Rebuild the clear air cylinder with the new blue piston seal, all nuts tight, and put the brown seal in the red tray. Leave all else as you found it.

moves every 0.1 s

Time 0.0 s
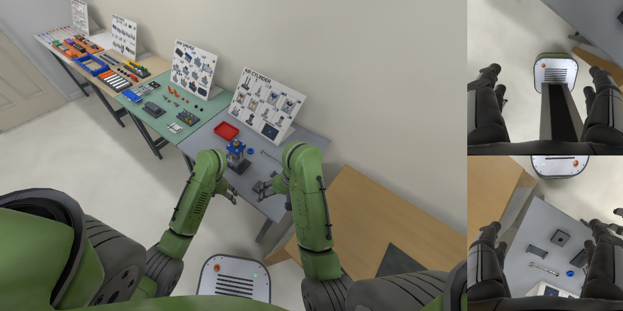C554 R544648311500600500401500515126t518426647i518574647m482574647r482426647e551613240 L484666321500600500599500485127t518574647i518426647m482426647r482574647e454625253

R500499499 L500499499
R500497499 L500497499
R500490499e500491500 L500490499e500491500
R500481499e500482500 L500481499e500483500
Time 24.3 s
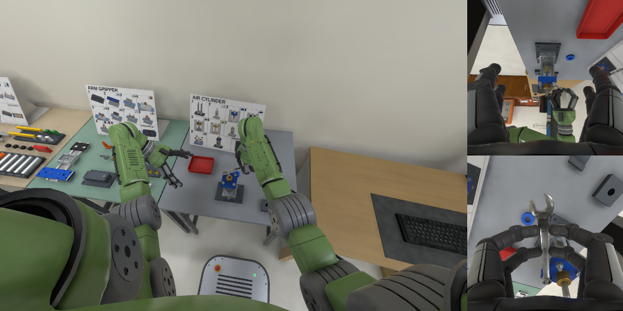C554 R515669357498600499536500407010t518486629i518512630m482512630r482488630e538610283 L447655345564576490515500599127t518574647i518426647m482426647r482574647e440610282

R499499501500497500500
R499499502500496500500t500506497i500490494m500492496r500508496
R499499502501495500500m500491495r500509495
R498499503501495500500t500507496i500489493m500490495r500510495e498495504
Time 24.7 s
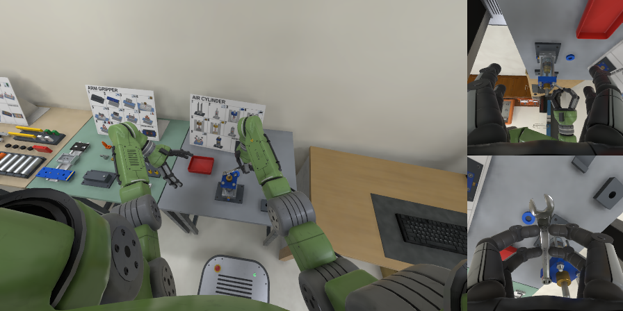C554 R515669358498600499541500409010t518487629i518512630m482512630r482488630e538610284 L447655345564576490515500599127t518574647i518426647m482426647r482574647e440610281

R498499503500495500500e498494505
R499499502500496500500t500508496i500487492m500488494r500511494e498496505
R500500500t500508495i500486491m500487493r500512493e499499502
hold
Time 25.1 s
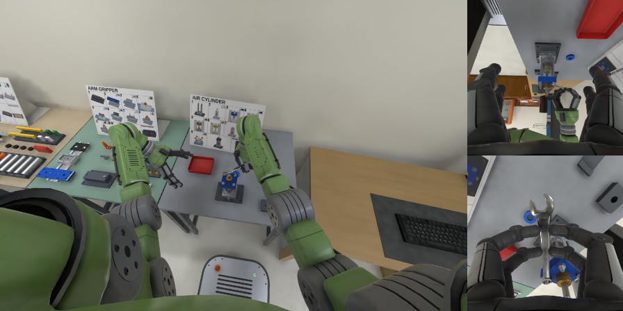C554 R514669359498600498546500411009t518487630i518512630m482512630r482488630e537609285 L447655345564576490515500599127t518574647i518426647m482426647r482574647e440610281

Rt500509495i500485490m500486492r500514492
hold
R500499499500499500500t500510494i500483489m500484491r500515491
R499500501500497500500i500483488m500484490r500516490
R499500502501496500500
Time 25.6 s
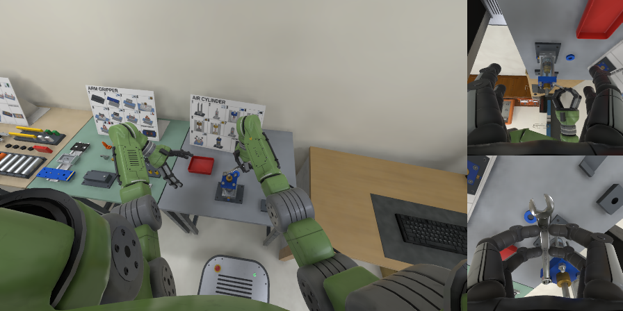C554 R514669359498600498548500412009t518487630i518512630m482512630r482488630e537608286 L447655345564576490515500599127t518574647i518426647m482426647r482574647e440610281

R498499502501495499500t500512493i500481487m500482489r500517489
R498499502500495499500
R498499502500495500500i500480486m500481488r500519488
R499500501t500513492i500479485m500480487r500519487
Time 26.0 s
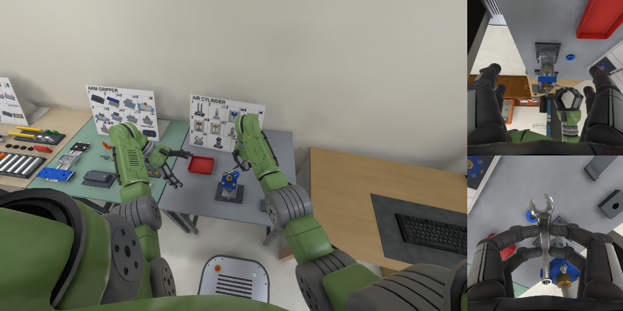C554 R513670361498600498554500416009t518487630i518512630m482512630r482488630e536607287 L447655345564576490515500599127t518574647i518426647m482426647r482574647e440610281

R499499500501498500500i500479484r500520486
R500499499t500514491i500478484m500479486r500521486
Ri500477483m500478485r500521485
hold
R500499499500499500500t500515490i500476481m500477484r500523484
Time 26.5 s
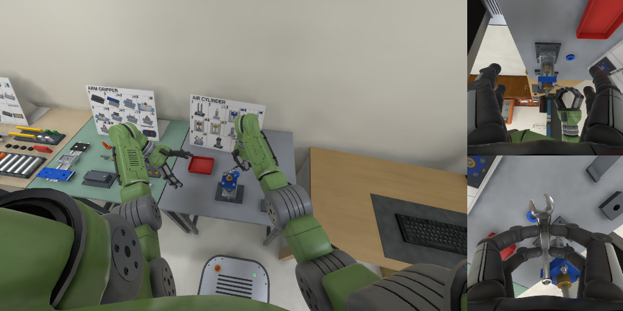C554 R513670361498600499555500417009t518487630i518512631m482512630r482488630e536607288 L447655345564576490515500599127t518574647i518426647m482426647r482574647e440610281

R499499500500497500500
R498499502500496500500t501516490i500475480m500476483r500524483
R498499502500495500500t501516489i500474479m500475482r500524482
R498499502500495500500t501517489m500474481r500525482
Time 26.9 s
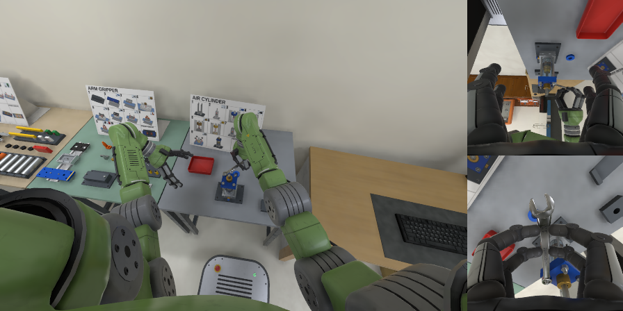C554 R512670362498600498560500420009t519487629i518512630m482512630r482488630e535606289 L447655345564576490515500599127t518574647i518426647m482426647r482574647e440610281

R498499502501495500500t500517488i500473477m500474480r500525480
R498499501
R499499500t499518488i500472477m500473479r500527480
R500499499500500500500t499518487i500471476m500472478r500527479
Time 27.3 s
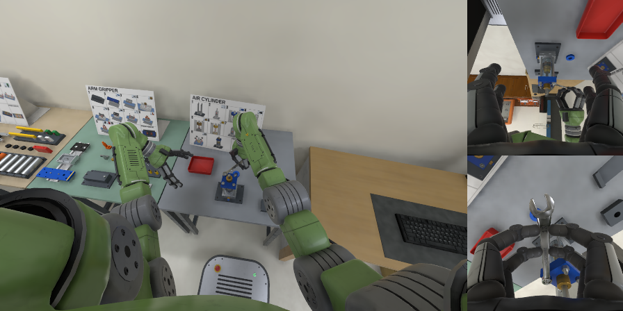C554 R511670363498600498563500423009t518487629i518512630m482512630r482488630e535606290 L447655345564576490515500599127t518574647i518426647m482426647r482574647e440610281

hold
Rt501519486i500470474m500471476r500528477
R500499499500499500500
R499499500500497500500
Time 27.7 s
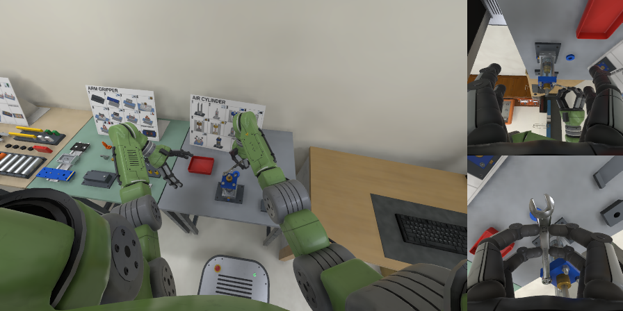C554 R511669363498600498565500424010t520487629i518512630m482512630r482488630e535605290 L447655345564576490515500599127t518574647i518426647m482426647r482574647e440610281

R498499502501496500500
R497499502501496500500
R497499502501495500500
R497500502500495500500
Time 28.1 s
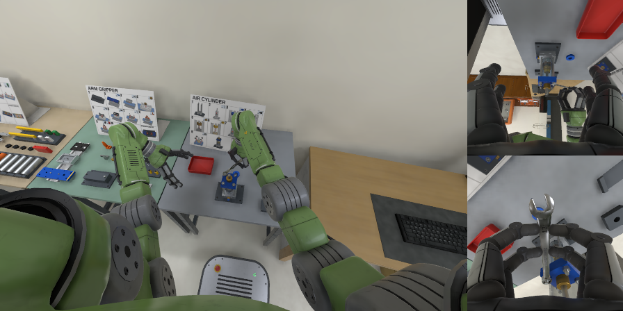C554 R510669365498600498570500429010t520487630i518512630m482512630r482488630e534604292 L447655345564576490515500599127t518574647i518426647m482426647r482574647e440610281

R498500501500497500500
hold
R500499499
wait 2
R499499500501499500500t498520487m500470476
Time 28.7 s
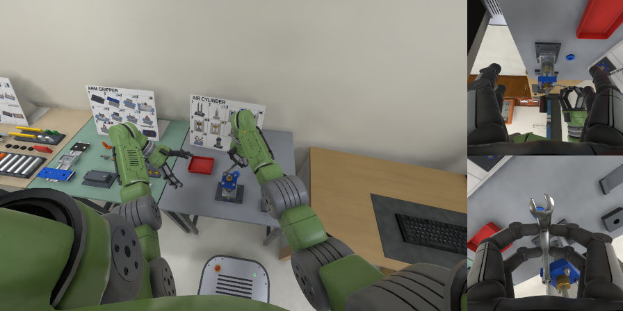C554 R509669365498600498571499430010t520487630i518512630m482512630r482488630e534604293 L447655345564576490515500599127t518574647i518426647m482426647r482574647e440610281

R498499501501497500500
R497499502501495500500
R497499501501495500500
R497499501500496500500
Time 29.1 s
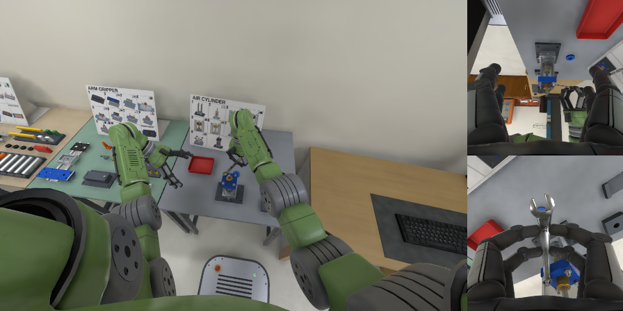C554 R508669366499600498576500435009t518488630i518512631m482512631r482489630e533603294 L447655345564576490515500599127t518574647i518426647m482426647r482574647e440610281

R497500501500496500500
Ri500470472m500470474
R500499499
hold
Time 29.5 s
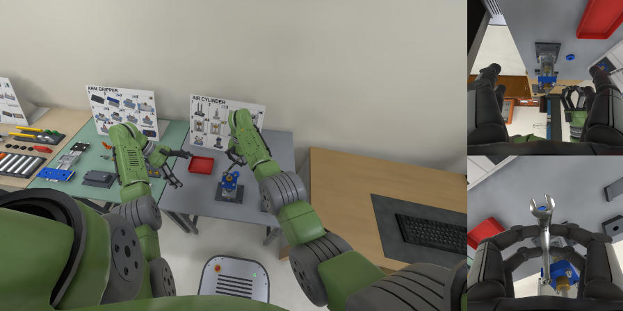C554 R507670367499600498578500438009t518488630i518513631m482512631r482489630e532602295 L447655345564576490515500599127t518574647i518426647m482426647r482574647e440610281

hold
R501499498502500502500
R501499498503500503500
R501499498504501504500
